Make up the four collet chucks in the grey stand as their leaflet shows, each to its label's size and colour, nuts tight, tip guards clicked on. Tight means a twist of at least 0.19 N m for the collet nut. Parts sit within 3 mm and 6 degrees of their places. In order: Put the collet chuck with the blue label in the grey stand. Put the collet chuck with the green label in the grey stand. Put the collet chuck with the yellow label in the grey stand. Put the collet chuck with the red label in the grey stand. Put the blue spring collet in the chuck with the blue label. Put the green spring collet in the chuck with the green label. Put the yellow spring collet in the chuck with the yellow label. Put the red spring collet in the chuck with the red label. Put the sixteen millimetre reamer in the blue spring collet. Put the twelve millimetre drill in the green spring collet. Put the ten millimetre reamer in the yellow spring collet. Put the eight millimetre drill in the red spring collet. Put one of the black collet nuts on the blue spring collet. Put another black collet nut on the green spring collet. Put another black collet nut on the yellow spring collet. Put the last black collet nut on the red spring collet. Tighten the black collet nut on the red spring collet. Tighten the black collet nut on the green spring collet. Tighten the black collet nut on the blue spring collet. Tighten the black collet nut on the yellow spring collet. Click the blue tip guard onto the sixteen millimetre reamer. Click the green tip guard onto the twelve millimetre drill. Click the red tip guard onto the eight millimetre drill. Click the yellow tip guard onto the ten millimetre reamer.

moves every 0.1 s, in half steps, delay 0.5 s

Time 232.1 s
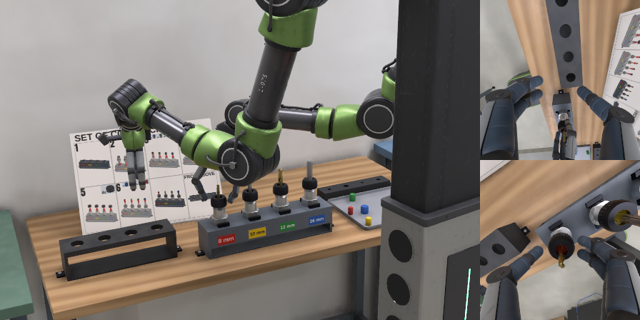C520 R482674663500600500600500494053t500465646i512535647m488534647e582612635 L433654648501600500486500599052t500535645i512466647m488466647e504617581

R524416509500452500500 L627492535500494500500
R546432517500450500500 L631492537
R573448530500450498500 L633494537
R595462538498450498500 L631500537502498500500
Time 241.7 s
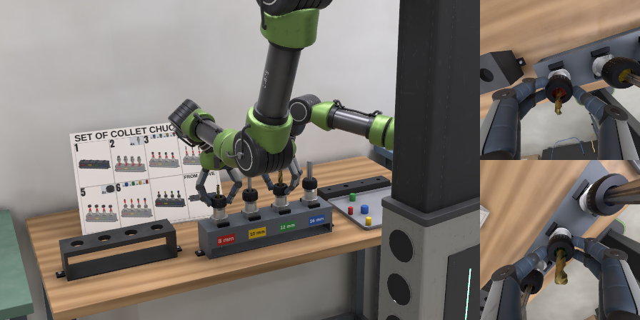C520 R523676681500600500592500460036t500473645i512526647m488526647e612621627 L482676664500600500600500501035t500526645i512475646m488474646e511617590

R500498500498372502500 L502498500502372500500t500501500i500499500
R502498500498370500500 L502498500502372500500i500499500
R502498498498370500500 L502498500502372502500i500499500
R502496498498376500500 L502498500504378502500
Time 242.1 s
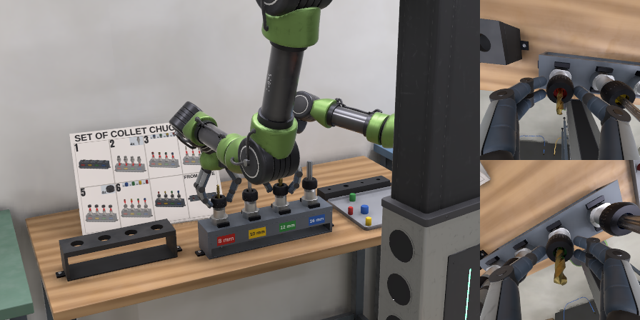C520 R524676680501600500600499507042t500469645i512529647m488529647e610621630 L482676664499600499588501548041t500530645i512472646m488471647e514619583

R500496498498408500500 L502496500504408502500
hold
R502498498498478498500
hold
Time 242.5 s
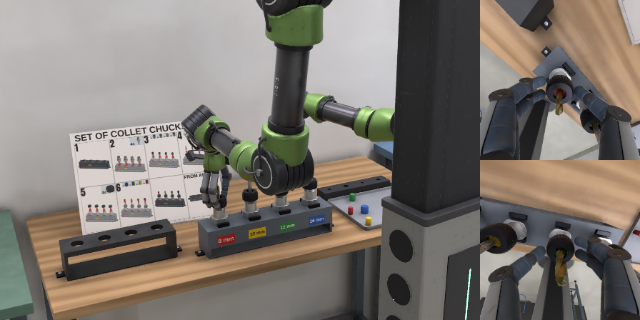C520 R524676680500600501570499571044t500469645i512530647m488531647e602618637 L482676664500600499534501594043t500531645i512471646m488470647e521621574

L502500498
hold
Rt500504501i500495500m500494500 Lt500496500i500504500m500505500
R500500500502502500500
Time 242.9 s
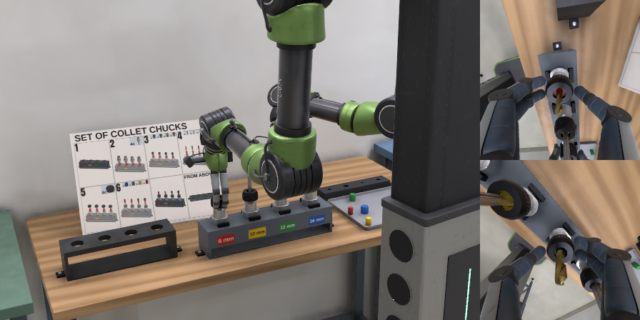C520 R523676680500600500521500598044t500469645i512530647m488531647e595615643 L482675664500600500479500598044t500531645i512470646m488470647e524621569

R500500500502504500500t500505500i500495500 L502500498500502500500t500496500i500504500m500505500
Rt500506500i500495500m500494500 Lt500496500i500504500m500505500
R502498498500504500500t500501500i500499500m500499500 L502500498500504500500t500501500i500500501m500501500
Rt500505499i500496499m500496499 Lt500496499i500503499m500504499
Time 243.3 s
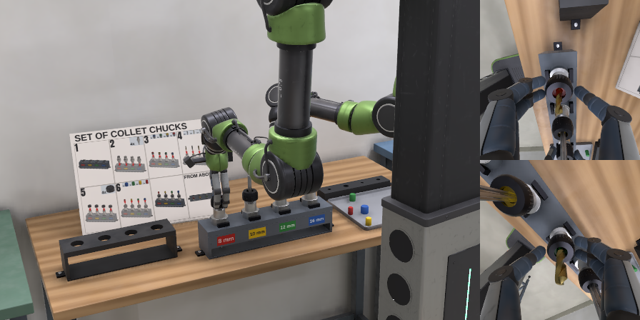C520 R524676680501600499518500598044t500469645i512530647m488531647e594615644 L482676664500600500477500597043t500531645i512470646m488470647e524621569

R502500498500522500500t500510496i500493497m500492497 L502500500500522500500t500491497i500507498m500507498
R502500500500562500500t500514495i500489497m500489496 L502500500500562500500t500487496i500510497m500509497
R502498500500602502500 L502498498500602500500
R502498500500632502500 L502498498500632500500t500488497m500509498
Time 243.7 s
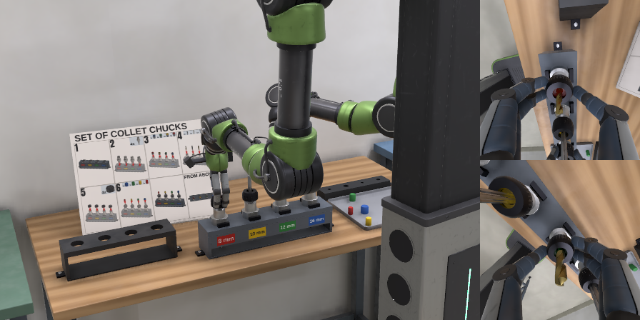C520 R523676680501600500520500598035t500473646i512526647m488525647e594615644 L482676664500600500478500597036t500527645i512474646m488474647e524621569

R502498498502648502500 L502498498502648500500
R502498498502656502500 L502498500502656500500
R502498498502658502500 L502498500502658498500
R500498498502652504500 L502498498500654498500
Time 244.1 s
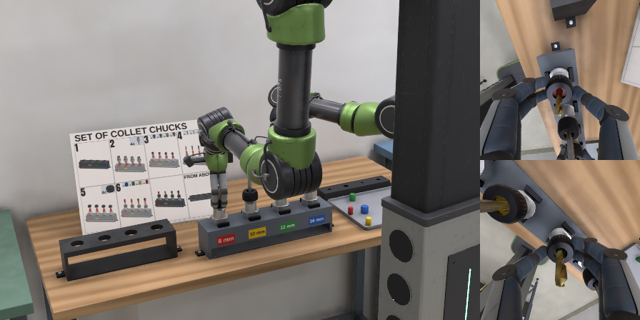C520 R523676680501600500537500593033t500474645i512524646m488524646e595616643 L482676664500600499496501600033t500526644i512475646m488476646e524621569

R500498498502644504500 L502498498500644498500
R500496498502606504500 L502498498500608498500
R500496498502562504500 L502498498498564498500
hold
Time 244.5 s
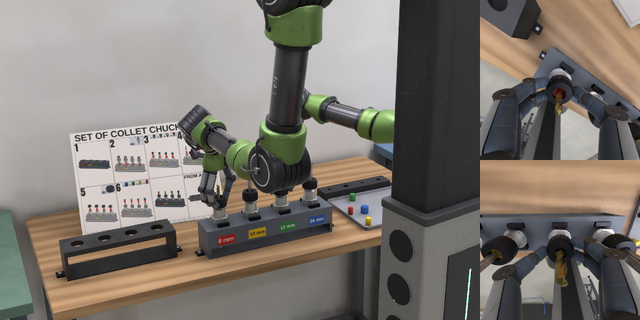C520 R524676680502600500593498537033t500474645i512524646m488524646e605619634 L482676664499600500569501572033t500526644i512475646m488476646e519620577

hold
hold
hold
R500498498t500508498i500494499m500494499 L502498498500498500500t500493499i500505499m500506499
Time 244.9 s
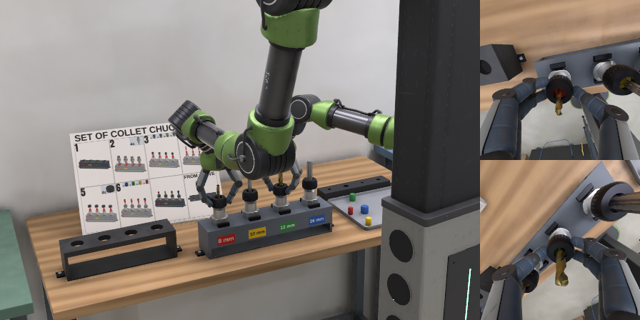C520 R523676681501600499594499465033t500474645i512524646m488524646e612621628 L482676664500600501600500507033t500526644i512475646m488476646e512617588

R500498498500492500500t500501500i500499500m500499500 L502498498500492500500t500499500i500501500m500501500
R502498498500458500500t500499500i500501500m500501500 L500498498500458500500t500501500i500499500m500499500
R502498498500420500500t500497500i500502500m500502500 L500498500500420500500t500502500i500498500m500498500
R502500498500392500500t500497500i500503500m500504500 L500498500500390500500t500503500i500497500m500497500
R502498498500378500500t500497500i500503500 L502498500502378500500
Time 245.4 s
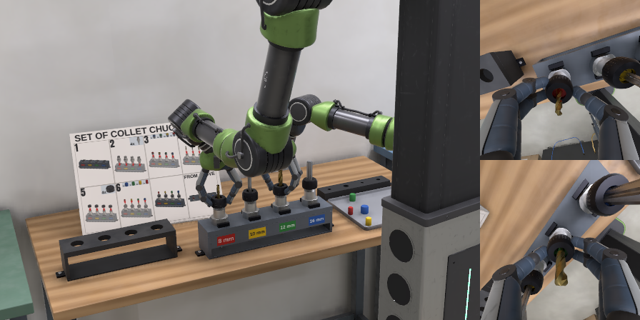C520 R523676681500600500591500459033t500474645i512524646m488524646e613621627 L482676664500600500600500500033t500526644i512475646m488476646e511617590

R502498498500372502500 L502498498502374500500
R500498500500370502500t500499500i500502500m500502500 L502498498502372500500i500498500m500498500
R500498500498370502500i500502500 L502498500502372500500t500501500m500498500
R500498500498372500500 L502498500502372502500
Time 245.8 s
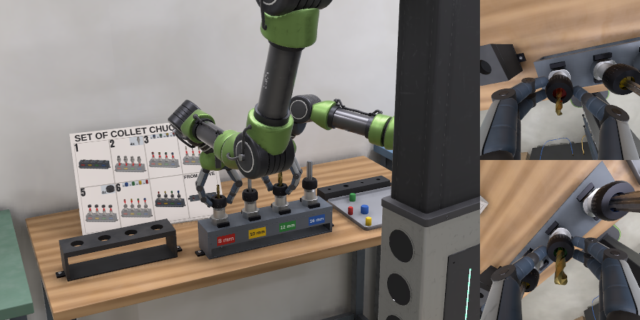C520 R523676680501600500597499476037t500472645i512526647m488526647e612621628 L482676664500600500598500518037t500528645i512474646m488474647e512617588

R500498498498372500500 L502498500502372502500i500499500
R502498498498378500500 L502498500504378502500t500501500
R502496498498412500500t500499500 L502498500504412502500
R502496498498450498500 L502498500
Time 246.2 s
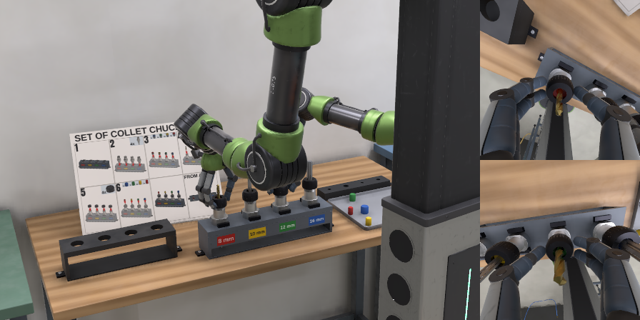C520 R524676680501600501590499544043t500469645i512529647m488529647e607620633 L482676664500600499564501577041t500530645i512471646m488471647e518620578

hold
L502498500
hold
hold
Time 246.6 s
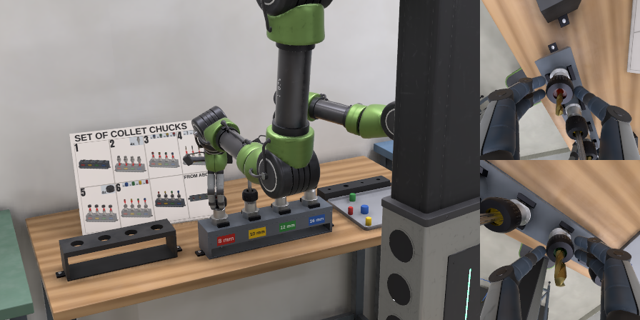C520 R524676680500600501539499592044t500469645i512530647m488530647e597616641 L482676664500600499498501600043t500531645i512470646m488470647e523621570

R502500500500502500500t500505500i500495500m500495500 Lt500496501i500505501m500505500
hold
R500500500500504500500t500505500i500495500m500495500 L502498498500502500500t500496500i500505500m500505500
Rt500502500i500495500m500495500 Lt500495500m500501500
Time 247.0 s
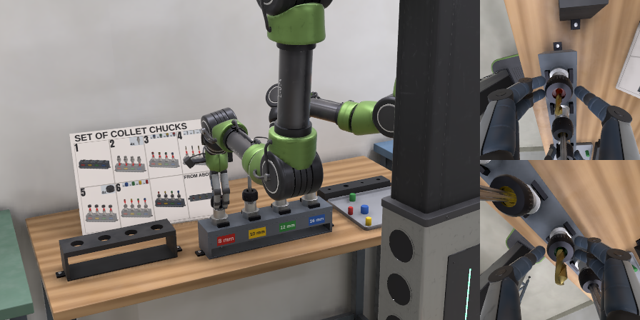C520 R524676680500600500518500598045t500468645i512530647m488530647e594615644 L482676664500600500477500597044t500531645i512470646m488470647e524621569

Rt500501500i500499500m500499500 L502498498500504500500t500499499
R502498498500510500500t500505499i500496499m500496499 L502500498500510500500t500494499i500505499m500505499
R502498498502546502500t500511497i500493498m500493498 L502500498500546500500t500490497i500509498m500509498
R502500498502586500500t500514496i500490497m500490497 L504500498500586500500t500486496i500512497m500511497
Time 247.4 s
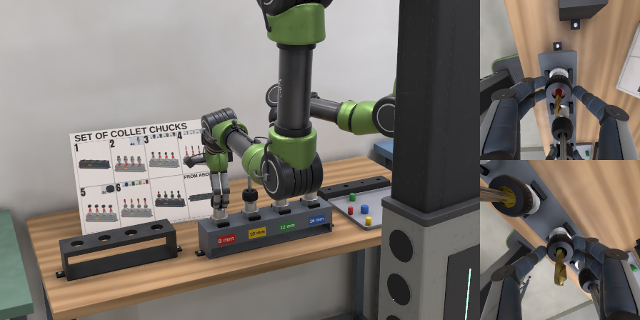C520 R524676680501600500519500598037t500472645i512526647m488526647e594615644 L482676664500600500477500597038t500528646i512473647m488473647e524621569

R502500498502622502500 L502498498500622500500
R502498500500644502500t500513496i500490497m500489497 L502498498500644500500t500486496i500511497
R502498500500654502500 L502498498502654500500
R502498500500658502500 L502498498502658498500
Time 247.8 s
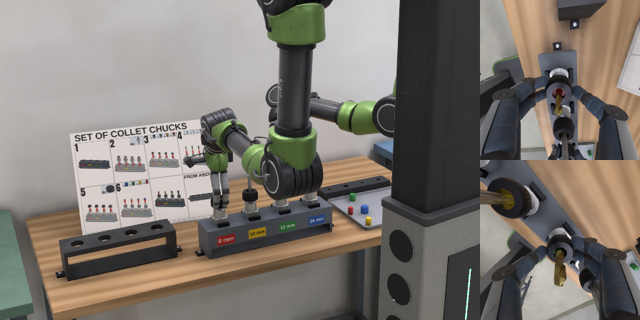C520 R523676680501600500523500597035t500473646i512525647m488525647e594615644 L482676664500600500481500598036t500527645i512474647m488474647e524621569

R500498498502654502500 L502498498500656498500
R500498498502648504500 L502498498500650498500
R500498498504622504500 L502498498498624498500
R500498500502580504500 L502498498498580498500
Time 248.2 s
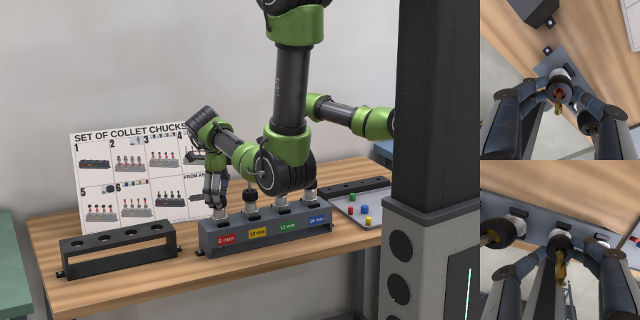C520 R523676680501600500578499563033t500474645i512524646m488524646e602618638 L482676664499600499544501590034t500526645i512475647m488475646e521621573

L502498498498540498500
R500496498502514502500
hold
hold
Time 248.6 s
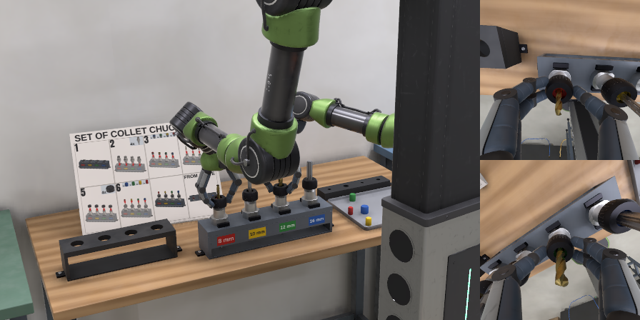C520 R524676680502600499599498483033t500474645i512524646m488524646e610621630 L482676664499600501597501525034t500526645i512475647m488475646e514619584

hold
Rt500510497i500492498m500492498 Lt500489497i500509498m500508498
R500498498500492500500t500504499i500497499m500497499 L502498498500492500500t500496499i500504499m500503499
R500498498500458500500t500499500i500501500m500501500 L500498500500458500500t500501500i500499500m500499500
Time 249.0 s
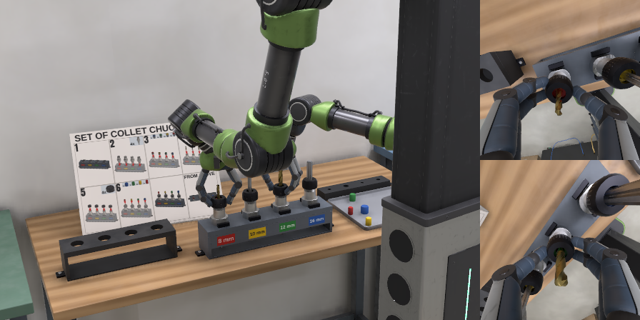C520 R524676681500600499591500459033t500474645i512524646m488524646e612621627 L482676664500600500600500500034t500526645i512475647m488475646e511617590

R502498498500420498500t500498500i500502500m500502500 L500498500500420500500t500502500i500498500m500498500
R502498498500390500500t500497500i500503500m500503500 L500498500500390500500t500503500i500497500m500497500
R502498498500378500500t500497500i500503500m500503500 L502498498502378500500t500503500i500496500m500497500
R502498498498374502500 L502498498502374500500m500497500
R500498500498372502500t500499500i500502500m500502500 L502498498502372500500i500497500
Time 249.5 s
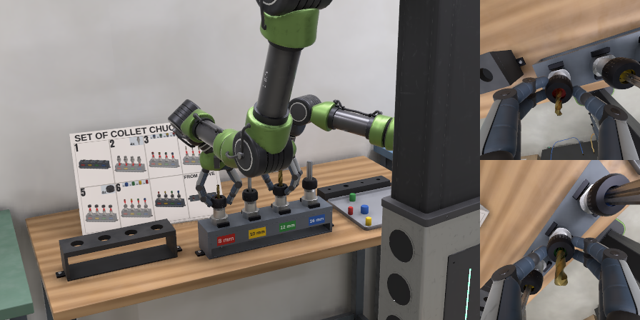C520 R523676680500600500592500461034t500473645i512525646m488525646e613621627 L482676664500600500600500502035t500527645i512474647m488474646e511617590

R500498500498370502500i500502500m500502500 L502498500502372500500i500499500
R500498500498370502500 L502498500502372500500
R502498498498370500500t500499500 L500498500502372502500t500501500
R502498498498378500500 L502498500502378502500
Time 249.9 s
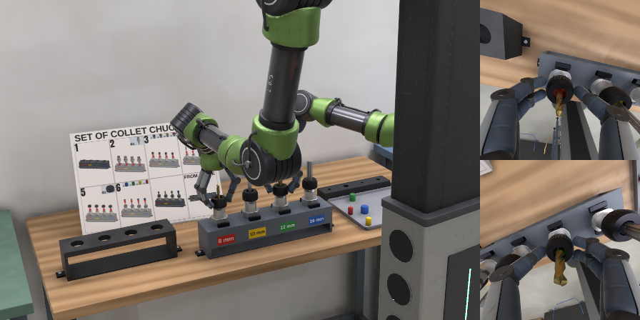C520 R524676680502600500598498518041t500470645i512528647m488528646e610620630 L482676664500600499582501557042t500530645i512471647m488471647e514619583

R502498498498412500500 L502496500504412502500
hold
hold
R502498498500494498500
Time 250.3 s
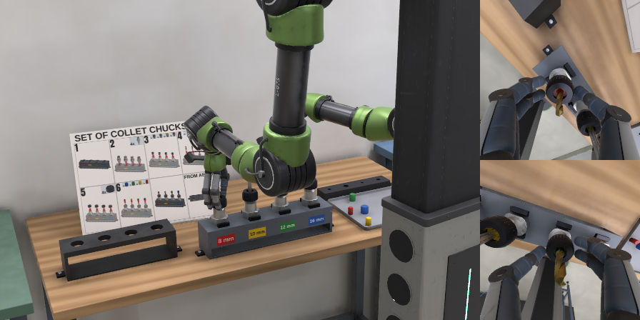C520 R524676680500600501562499579043t500469645i512530647m488530646e602618638 L482676664500600499524501597044t500531645i512469647m488470647e521621574

hold
L502500500
hold
R500498500500502500500t500504500i500495500m500495500 Lt500495500i500506500m500505500
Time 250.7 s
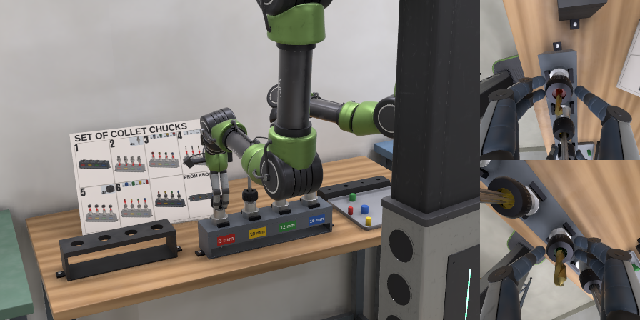C520 R524676680500600500520500598044t500468645i512530647m488530646e595615643 L482676664500600500478500598045t500532645i512469647m488470647e524621569

hold
R500498500500504500500t500504500i500495500m500495500 Lt500495500i500506500m500505500
Rt500504500i500495500m500495500 L502498498500502500500t500495500i500502500m500500499
Rt500500501i500499500m500499500 Lt500499500i500502499m500501500
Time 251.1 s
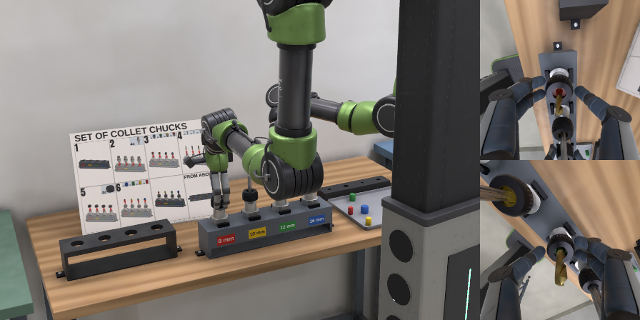C520 R524676680500600500518500598044t500468645i512530647m488530646e594615644 L482676664500600501477499597045t500532645i512469647m488470647e524621569

R502500498500502500500t500505499i500496499m500496499 L502500498500504500500t500495498i500506498m500505499
R502500498500526500500t500510497i500493498m500493498 L502500498500526500500t500490497i500510497m500509498
R502500498502566500500t500513496i500491497m500490497 L502500498498566500500t500491497i500508498m500508498
R502500498502606500500 L502498498498606500500
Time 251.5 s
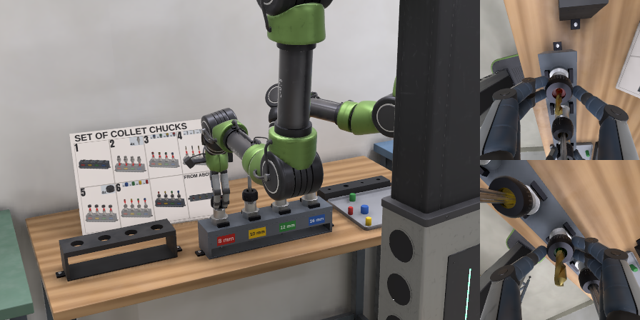C520 R523676680501600500520500598037t500472645i512526647m488526647e594615644 L482676664500600500477500597036t500527645i512474647m488473647e524621569

R502498498502634502500t500513496i500490497m500489497 L502498498500634500500
R502498500500650502500i500491498 L502498498502650500500t500490497i500508498m500507498
R502498500500656502500 L502498500502658498500t500488497i500509498m500508498
R502498498502658502500t500512497 L502498498502658498500t500487496
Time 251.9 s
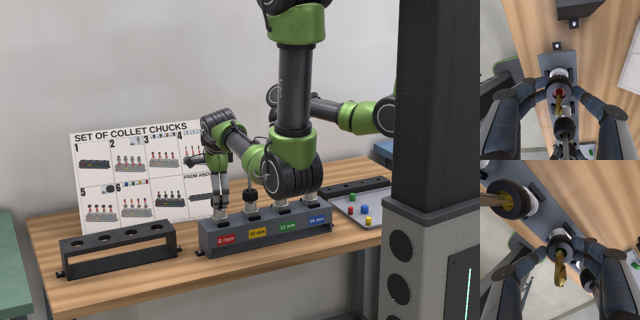C520 R523676680501600500526500596035t500473645i512525646m488525646e594615644 L482676664500600500484500599034t500526645i512475646m488474646e524621569

R502498498502652504500 L502498498500652498500
R500498498504640504500 L502498498500642498500
R500498498502602504500 L502498498498604498500t500488497
R498498498502558504500 L502498498498560498500
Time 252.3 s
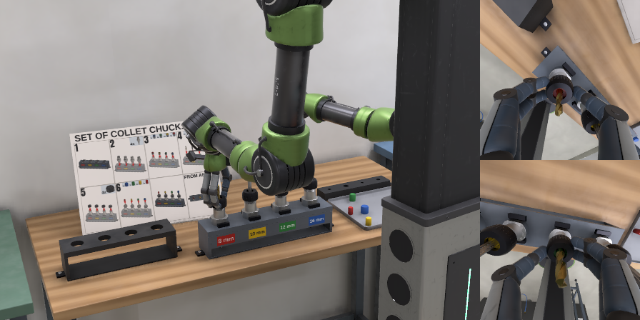C520 R523676681502600500584498554034t500474645i512524646m488525646e603619637 L482676664499600499554501584034t500526645i512476646m488475646e520621575

hold
hold
R500498498
R500498498502500500500
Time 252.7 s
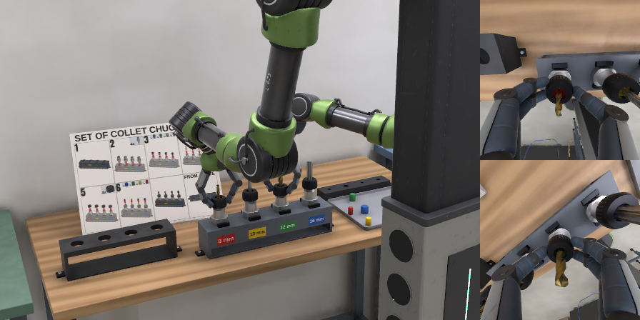C520 R524676681502600499597498475034t500473645i512524646m488525646e611621629 L482676664499600501598501517033t500526644i512476647m488475646e513618586

hold
hold
Rt500507499i500495499m500494499 Lt500493499i500506499m500505499
R500498498500492500500t500501500i500499500m500499500 L500498498500492500500t500499500i500501500m500501500
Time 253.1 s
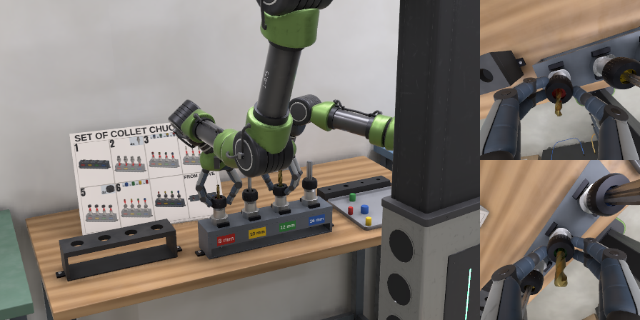C520 R523676681500600499591500459034t500474645i512524646m488525646e612621627 L482676664500600500600500500033t500526645i512476647m488475646e511617590

R502498498500458500500t500499500i500501500m500501500 L500498500500458500500t500501500i500499500m500499500
R502500498500420498500t500497500i500502500m500502500 L500498500500420500500t500502500i500497500m500497500
R502500498500390500500t500497500i500503500m500503500 L500498498500390500500t500503500i500496500m500496500
R500498498500376500500m500503500 L502498498502378500500m500497500
R500496498500372502500 L502498498502374500500
R500498500500372502500i500503500m500502500 L502498500502372500500i500498500
